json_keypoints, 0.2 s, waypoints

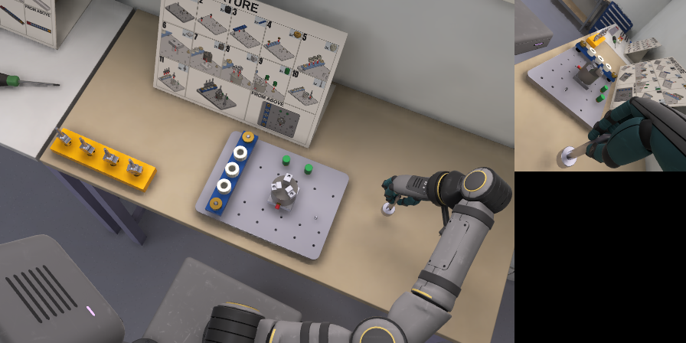R 444 -175 128, 1 0 -100, 11 99 0, 4, tips 11 32 104, 19 48 105, 5 51 104. Base. Camera 9 -63 1126, 34 16 -93, 44 -90 1
{"arm": {"points": [443.6, -175.2, 248.5, 443.0, -187.4, 128.5, 445.6, -163.1, 128.5], "thumb": [11.4, 32.5, 104.1], "index": [18.6, 47.8, 105.0], "middle": [4.7, 51.3, 104.5]}, "base": [0.0, 0.0, 0.000]}

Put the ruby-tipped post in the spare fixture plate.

{"arm": {"points": [428.2, -144.9, 260.2, 428.1, -154.4, 140.2, 426.8, -134.4, 140.2], "thumb": [12.0, 40.9, 101.2], "index": [18.0, 43.6, 103.6], "middle": [4.7, 46.9, 102.4]}, "base": [0.1, 0.1, 0.000]}
